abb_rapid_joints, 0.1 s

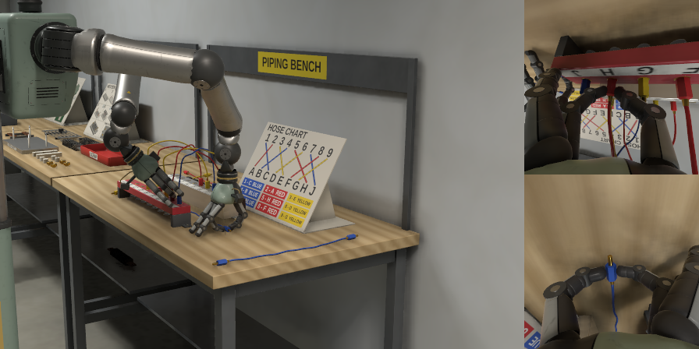R joints 84 38 -123 88 -54 -3 -39, 507 -266 1, -2 0 -100, -100 1 2, 12, tips 0 -16 129, 23 102 129, 0 14 131, -23 100 131. L joints 85 -5 -127 113 -63 -61 101, 425 -68 84, 63 -24 -74, 31 95 -5, 6, tips 0 12 143, 23 -78 145, 0 -12 146, -23 -77 145. Torso joints 876. Base. Camera -490 -2064 608, 52 83 -21, 85 -53 0
T_ROB_R: MoveAbsJ [83.8,37.6,-123.2,87.8,-53.7,-2.6,-39.1], vmax, fine, tool0;
T_ROB_R: g_MoveTo 12.3;
T_ROB_R: Set_thumb [0.0,-16.2,129.0];
T_ROB_R: Set_index [23.0,102.5,129.1];
T_ROB_R: Set_middle [0.0,13.9,130.8];
T_ROB_R: Set_ring [-23.0,100.2,131.4];
T_ROB_L: MoveAbsJ [85.2,-5.4,-127.3,113.4,-62.6,-60.8,101.5], vmax, fine, tool0;
T_ROB_L: g_MoveTo 5.8;
T_ROB_L: Set_thumb [0.0,11.5,143.4];
T_ROB_L: Set_index [23.0,-78.0,145.2];
T_ROB_L: Set_middle [0.0,-12.0,145.5];
T_ROB_L: Set_ring [-23.0,-77.3,145.2];
Set_torso [876.4];
Set_base [0.0,0.0,0.0];

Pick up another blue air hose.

T_ROB_R: MoveAbsJ [84.2,37.9,-123.1,88.2,-54.1,-2.4,-39.0], vmax, fine, tool0;
T_ROB_R: g_MoveTo 0.0;
T_ROB_R: Set_thumb [0.0,-16.1,127.5];
T_ROB_R: Set_index [23.0,96.9,133.7];
T_ROB_R: Set_middle [0.0,7.9,127.8];
T_ROB_R: Set_ring [-23.0,97.1,133.5];
T_ROB_L: MoveAbsJ [83.9,-4.1,-126.3,112.9,-61.8,-60.7,98.7], vmax, fine, tool0;
T_ROB_L: g_MoveTo 0.0;
T_ROB_L: Set_thumb [0.0,-12.4,130.3];
T_ROB_L: Set_index [23.0,-77.6,145.3];
T_ROB_L: Set_middle [0.0,25.3,121.9];
T_ROB_L: Set_ring [-23.0,-78.1,145.2];
Set_torso [874.9];
